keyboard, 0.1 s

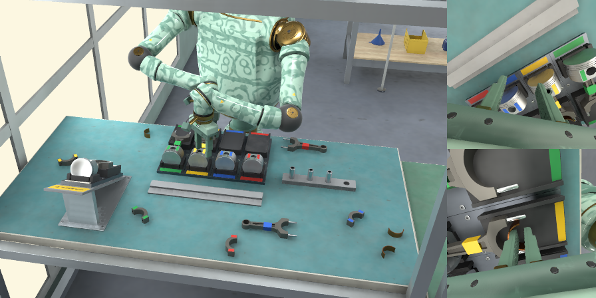R -53 1099 1688, -1 100 0, 18 0 98, 11. L -61 1017 1466, -1 100 0, -60 -1 80, 50. Base. Camera 1152, 0 57 82, 100 -1 0

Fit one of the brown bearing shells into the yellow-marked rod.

R> s3
